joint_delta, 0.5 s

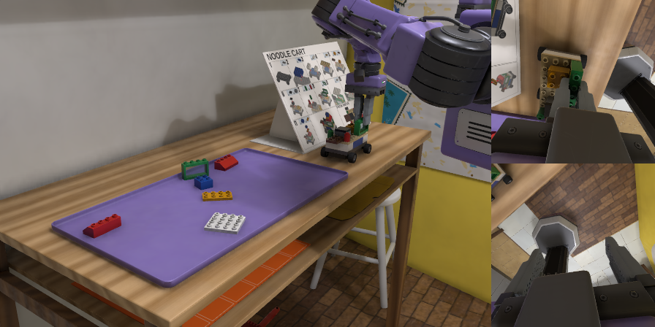R joints 161 56 43 116 -16 -112 82, 401 -257 303, 0 0 -100, 0 -100 0, 94. L joints 107 0 63 67 -38 -87 18, 544 -42 99, 1 0 -100, -91 -41 -1, 14. Torso joints 705. Camera -408 861 424, 82 -47 -34, -49 -87 0

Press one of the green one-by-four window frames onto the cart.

L500498499499503500500486
